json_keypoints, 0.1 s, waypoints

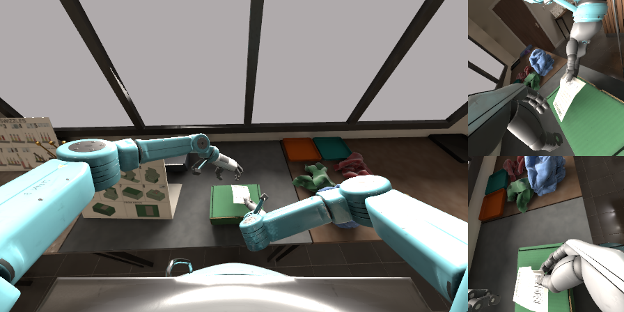R 376 -56 998, 81 40 -42, -7 -65 -76, 0, tips 15 40 124, 21 51 124, 3 49 125. L 473 24 1024, -1 0 -100, -4 100 0, 53, tips 15 -14 124, 21 -82 125, 4 -82 125. Base. Head 0 49. Camera 94 0 1600, 66 0 -75, 0 -100 0
{"right": {"points": [278.4, -103.5, 1048.8, 376.8, -49.1, 1005.8, 375.3, -62.0, 990.6], "thumb": [14.9, 40.3, 124.0], "index": [20.8, 50.6, 123.7], "middle": [3.4, 49.5, 124.6]}, "left": {"points": [473.9, 23.9, 1144.4, 471.9, 60.7, 1024.5, 474.5, -12.5, 1024.4], "thumb": [15.1, -13.9, 124.2], "index": [21.4, -82.1, 125.1], "middle": [4.4, -82.3, 125.1]}, "base": [0.0, 0.0, 0.000], "head": [-0.001, 0.850]}

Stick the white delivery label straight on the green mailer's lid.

{"right": {"points": [273.7, -91.7, 1038.2, 374.5, -43.9, 992.9, 373.7, -59.2, 979.5], "thumb": [14.3, 50.1, 120.6], "index": [20.0, 44.8, 121.7], "middle": [4.4, 45.0, 122.1]}, "left": {"points": [487.0, -20.2, 1116.4, 486.0, 11.9, 996.5, 488.4, -51.7, 996.4], "thumb": [15.1, -18.4, 124.2], "index": [21.4, -75.2, 125.0], "middle": [4.1, -76.2, 125.1]}, "head": [0.008, 0.850]}
